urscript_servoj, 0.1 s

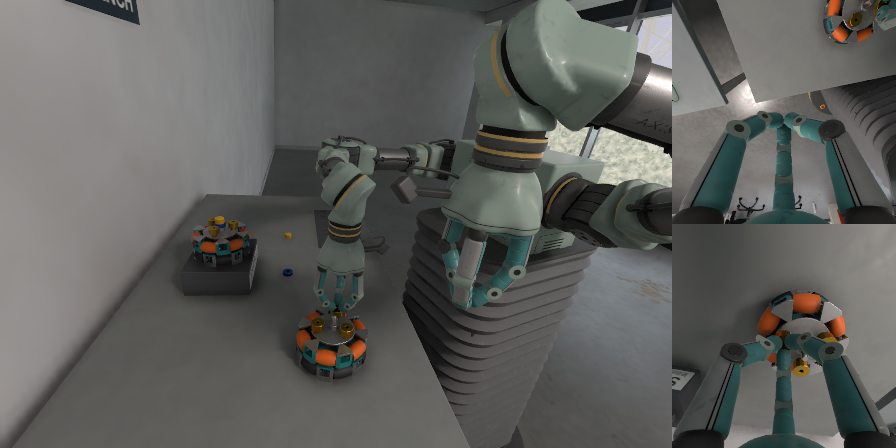R joints 94 3 -90 78 -123 111 161, 513 54 105, 1 0 -100, 52 85 1, 7, tips 0 -11 147, 11 4 147, -10 5 147. L joints 126 48 -103 90 -114 130 -95, 482 312 301, 1 0 -100, 0 -100 0, 3, tips 0 10 147, 8 -5 146, -8 -5 147. Torso joints 338. Base. Camera 756 522 513, -40 -82 -41, -91 41 7
servoj([1.6326, 0.0597, -1.5661, 1.3677, -2.1499, 1.9314, 2.8029]) # right
rq_move(242) # right
set_thumb([0.000, -0.011, 0.147]) # right
set_index([0.011, 0.004, 0.147]) # right
set_middle([-0.010, 0.005, 0.147]) # right
servoj([2.1950, 0.8386, -1.8022, 1.5759, -1.9877, 2.2704, -1.6599]) # left
rq_move(250) # left
set_thumb([0.000, 0.010, 0.147]) # left
set_index([0.008, -0.005, 0.146]) # left
set_middle([-0.008, -0.005, 0.147]) # left
set_torso([0.338])
set_base([0.000, 0.000, 0.0000])

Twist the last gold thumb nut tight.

servoj([1.6299, 0.0592, -1.5690, 1.3644, -2.1512, 1.9323, 2.8069]) # right
rq_move(234) # right
set_thumb([0.000, -0.011, 0.146]) # right
set_index([0.013, 0.010, 0.149]) # right
set_middle([-0.014, 0.005, 0.149]) # right
servoj([2.1943, 0.8370, -1.8030, 1.5725, -1.9878, 2.2704, -1.6621]) # left
rq_move(249) # left
set_thumb([0.000, 0.009, 0.147]) # left
set_base([0.000, 0.000, 0.0002])
